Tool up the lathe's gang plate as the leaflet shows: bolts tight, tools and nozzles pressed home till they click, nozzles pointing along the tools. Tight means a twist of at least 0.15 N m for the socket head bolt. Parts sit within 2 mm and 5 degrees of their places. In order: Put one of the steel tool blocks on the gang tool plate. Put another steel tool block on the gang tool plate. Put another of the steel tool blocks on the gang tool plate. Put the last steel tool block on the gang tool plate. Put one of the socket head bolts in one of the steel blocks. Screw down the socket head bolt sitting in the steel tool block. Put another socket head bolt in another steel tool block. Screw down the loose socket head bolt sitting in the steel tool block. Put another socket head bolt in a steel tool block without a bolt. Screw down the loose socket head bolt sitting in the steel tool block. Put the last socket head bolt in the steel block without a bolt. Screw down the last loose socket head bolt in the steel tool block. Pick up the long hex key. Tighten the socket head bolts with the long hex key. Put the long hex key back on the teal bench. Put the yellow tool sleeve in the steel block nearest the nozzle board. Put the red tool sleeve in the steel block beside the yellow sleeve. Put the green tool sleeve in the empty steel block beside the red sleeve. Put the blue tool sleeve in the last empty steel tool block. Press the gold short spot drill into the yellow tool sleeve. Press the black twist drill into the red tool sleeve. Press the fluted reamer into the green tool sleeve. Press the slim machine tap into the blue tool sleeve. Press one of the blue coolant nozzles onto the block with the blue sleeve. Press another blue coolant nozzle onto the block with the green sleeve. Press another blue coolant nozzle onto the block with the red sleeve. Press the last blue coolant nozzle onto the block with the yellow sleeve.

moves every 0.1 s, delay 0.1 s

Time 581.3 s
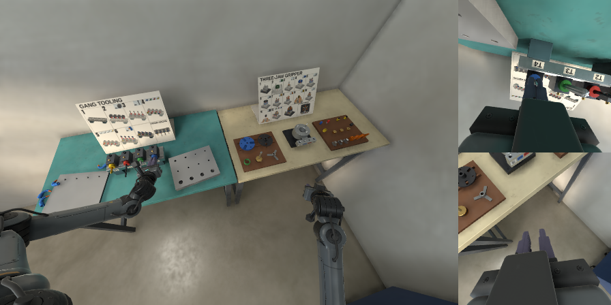C559 R595676306526579555595489471020e568653188 L399682346479542588403503475005e362604253 E515560

L504499506503502496500
L505498506
L505498506501502499500
L504499506500502502500
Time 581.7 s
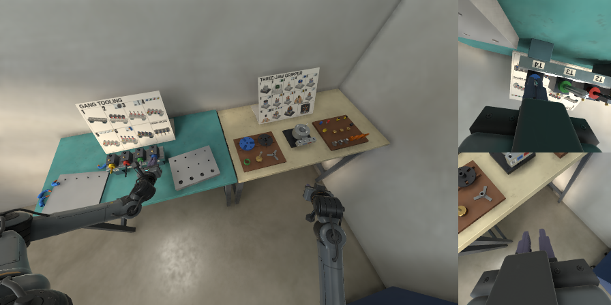C559 R595676306526579555595489471020e568653188 L399682346479541589403505475005e362605253 E515560

L504498506500502502500
L505498505501502500500
L504498504
L504497503
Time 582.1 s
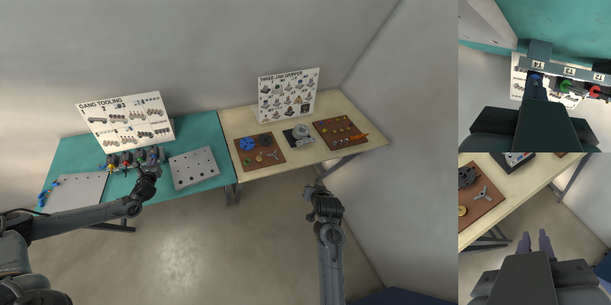C559 R595676306526579555595489471020e568653188 L399682346478541589403503475005e362605253 E515560

L503497501501502500500
L501497501501502501500
L500497503501502501500
L500497504501501501500
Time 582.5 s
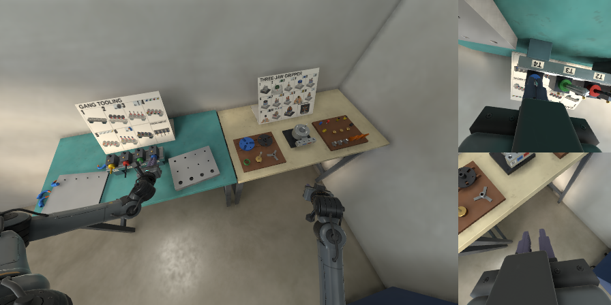C559 R595676306526579556595489471020e568653188 L398682346479541589403502476005e362604253 E515560

L500497504501501501500
L500497505
L500497505502501498500
hold
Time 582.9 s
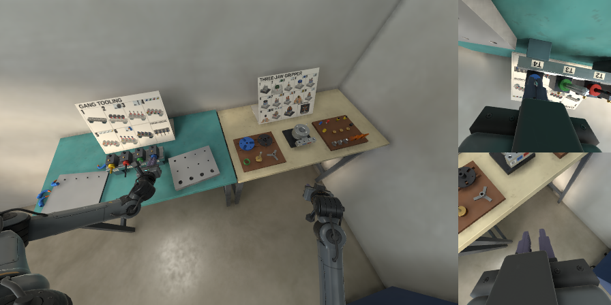C559 R595676306526579555595489471020e568653188 L398682346479542588403501476005e362604253 E515560

L500497505501501501500
L500497505501501502500
hold
hold
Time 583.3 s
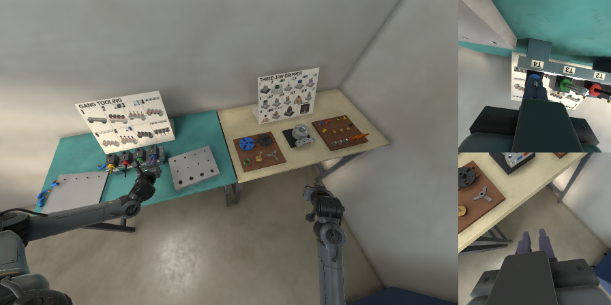C559 R595676306526579555595489471020e568653188 L398682346479542588403501476005e361604253 E515560

L500497506502500501500
L499496508503500501500
L499496510504500501500
L498495513505499501500
L497495515506499501500
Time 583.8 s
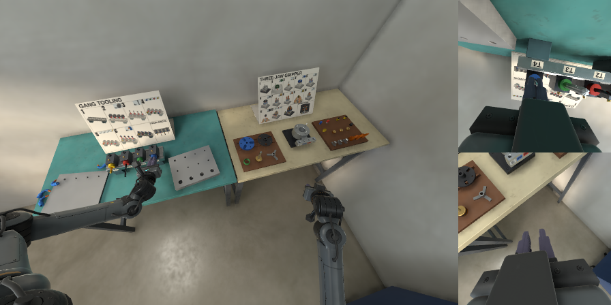C559 R595676306526579555595489471020e568653188 L398682346478540589403500476005e362605253 E515560

L500496503499502499500
hold
hold
hold
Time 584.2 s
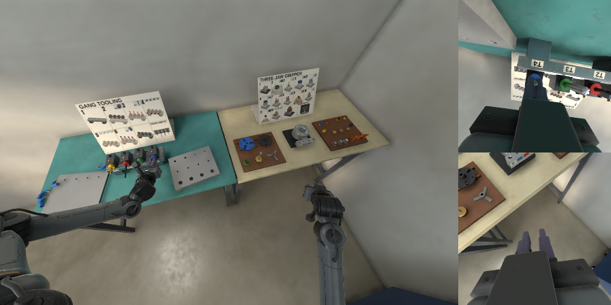C559 R595676306526579556595489471020e568653188 L398682346478541588403500476005e362604253 E515560

hold
hold
L501497504501501499500
hold
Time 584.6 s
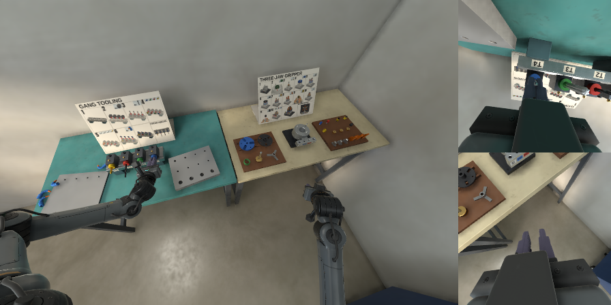C559 R595676306526579556595489471020e568653188 L398682346478541589403500476005e362605253 E515560

L500498505
hold
hold
L500497505
L500497504
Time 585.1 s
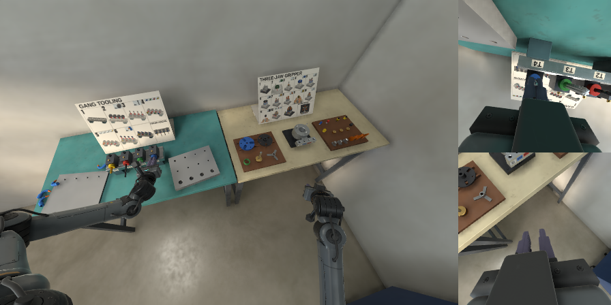C559 R595676306526579555595489471020e568653188 L398682346478541589403501476005e362604253 E515560

hold
L501496505
L502497505
hold
L501498506
L502498506
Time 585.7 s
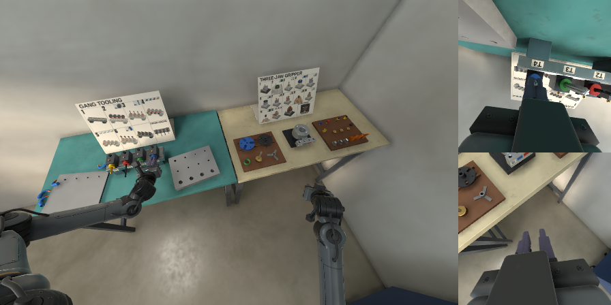C559 R595676306526579555595489471020e568653188 L398682346478541588403501476005e362604253 E515560

L502499505
L501499505
L501500505
L500500504
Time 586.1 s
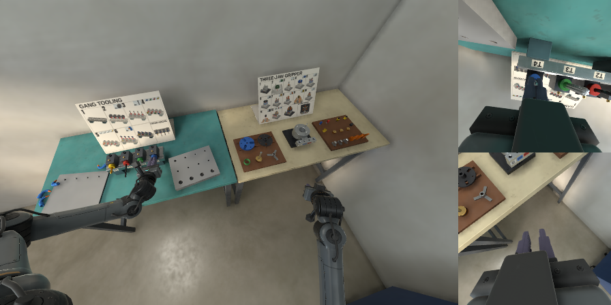C559 R595676306526579555595489471020e568653188 L398682346478541589403501476005e362605253 E515560

L500499504
L499499504
hold
L499498503
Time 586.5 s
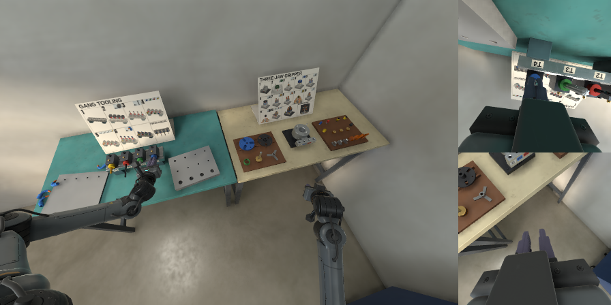C559 R595676306526579555595489471020e568653188 L398682346478540589403501476005e362605253 E515560

L498497503
L499497504
L499496504
hold
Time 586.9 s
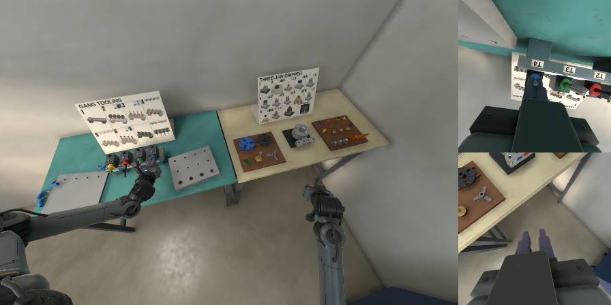C559 R595676306526579555595489471020e568653188 L398682346479541589403501476005e361604253 E515560

L500495505
hold
L501494506
L502495506
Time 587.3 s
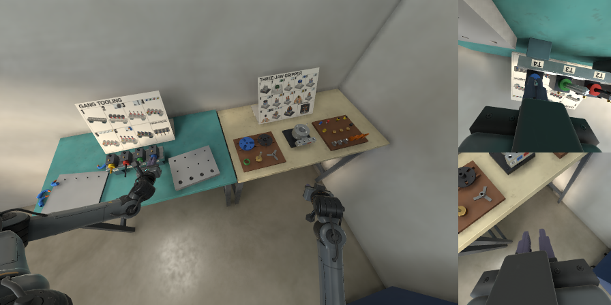C559 R595676306526579555595489471020e568653188 L398681346479542588403501476005e361604253 E515560

hold
L503495507
hold
L504496507
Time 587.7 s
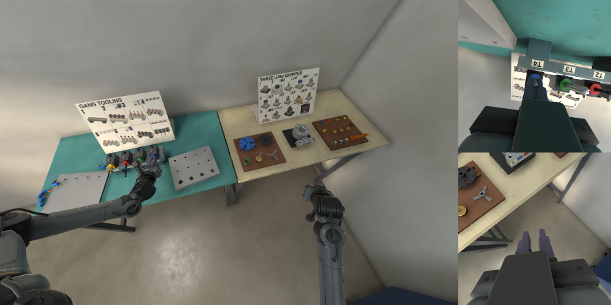C559 R595676306526579555595489471020e568653188 L398681346478542588403500475005e362604253 E515560

L504497507
L504498507
L505499507
L504499506
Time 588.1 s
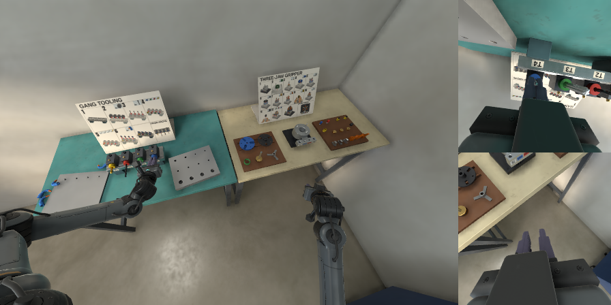C559 R595676306526579555595489471020e568653188 L399682346477541588403500475005e362605253 E515560

L504500506
L503500505
L502499505500502500500
L501498504500502501500
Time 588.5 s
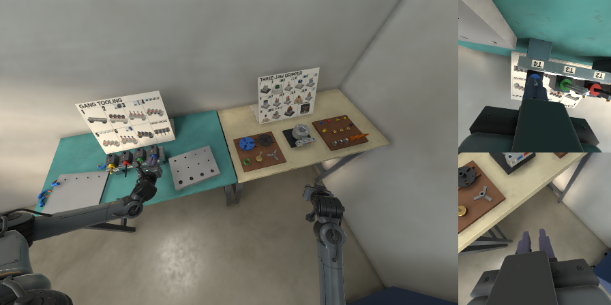C559 R595676306526579555595489471020e568653188 L399682346477540589403500475005e363606253 E515560

L500497504500502501500
L499496503
L499496504
L498496504
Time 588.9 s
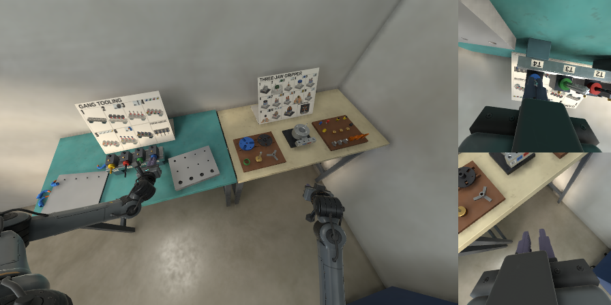C559 R595676306526579556595489471020e568653188 L398682346478541588403499476005e362604253 E515560

hold
hold
L497496505
hold
L496496504
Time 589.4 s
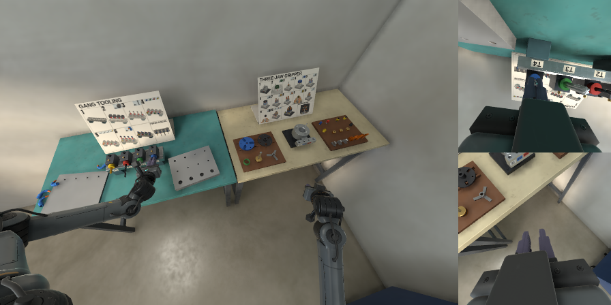C559 R595676306526579555595489471020e568653188 L398682346478541588403499477005e361604253 E515560

L495496504
L494495504501500501500
hold
L493494504
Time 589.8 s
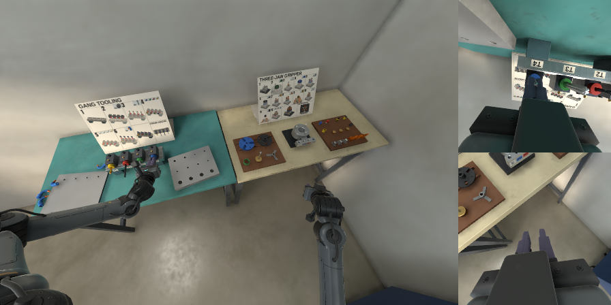C559 R595676306526579555595489471020e568653188 L398682346479542588403499477005e361603253 E515560

L492493504
hold
L492492505
L493493506502500501500
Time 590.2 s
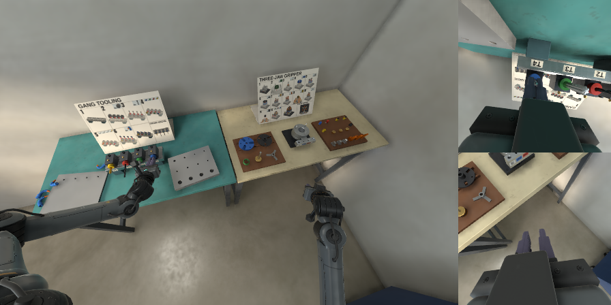C559 R595676306526579555595489471020e568653188 L398681346479542588403499478005e360603253 E515560

L495495507502500500500
L495496507502501500500
L495496508
L496496507501501500500
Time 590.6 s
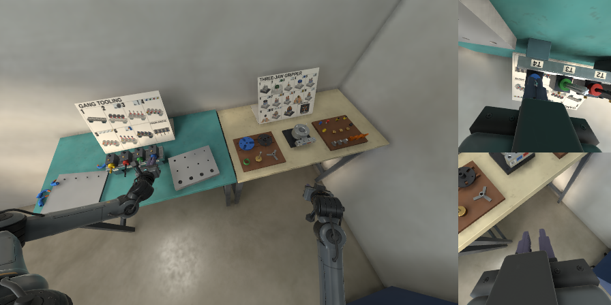C559 R595676306526579555595489471020e568653188 L398682346481542589402500479005e361603253 E515560

hold
L497496506
hold
L497496505
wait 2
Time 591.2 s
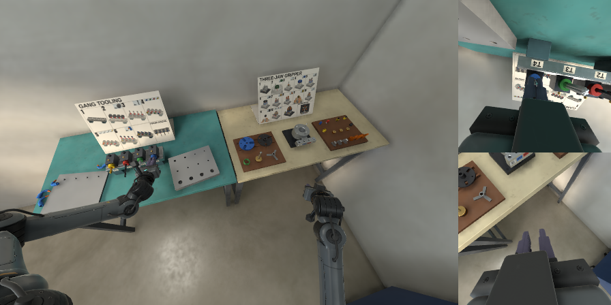C559 R595676306526579555595489471020e568653188 L398682346481542589402500479005e361603253 E515560

hold
L497495504
L497493503
L498492501
L497490502
L497490504
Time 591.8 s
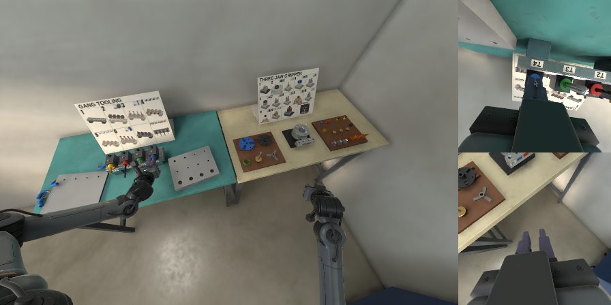C559 R595676306526579556595489471020e568653188 L398681346481543588402500478005e360602252 E515560

L496490506
L496490508
L495490509
L496492509503501500500
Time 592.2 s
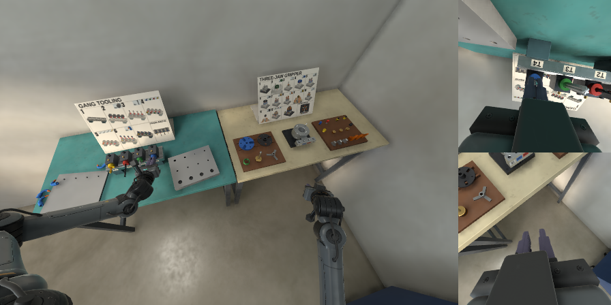C559 R595676306526579555595489471020e568653188 L398681346481543588402500479005e360602253 E515560

L496493508
L496495508503501499500
L497496508
L497497508
